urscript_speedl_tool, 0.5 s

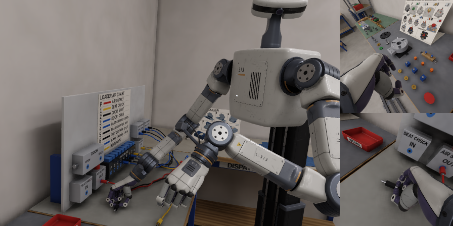R -175 577 1024, -2 93 -36, -100 0 5, 0, tips 18 38 105, 19 55 107, 6 45 63, -10 41 57, -21 41 51. L 15 346 653, -31 93 18, 52 0 86, 18, tips 17 -24 106, 17 -70 107, 6 -44 74, -10 -40 66, -22 -39 60. Base. Camera 574, 1 16 99, 100 -7 0

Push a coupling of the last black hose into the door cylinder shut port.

speedl(in_tool([0.026, 0.000, -0.068, 0.00, 0.00, 0.00]), a=5) # right
rq_move(255) # right
set_thumb([0.000, 0.000, 0.000]) # right
set_index([0.000, 0.000, 0.000]) # right
set_middle([0.000, 0.000, 0.000]) # right
set_ring([-0.002, 0.003, -0.002]) # right
set_little([0.000, 0.000, 0.000]) # right
speedl(in_tool([0.000, 0.000, 0.000, 0.00, 0.00, 0.00]), a=5) # left
rq_move(206) # left
set_thumb([0.000, 0.000, 0.000]) # left
set_index([0.000, 0.000, 0.000]) # left
set_middle([0.000, 0.000, 0.000]) # left
set_ring([0.000, 0.000, 0.000]) # left
set_little([0.000, 0.000, 0.000]) # left
set_base([0.000, 0.000, 0.000])
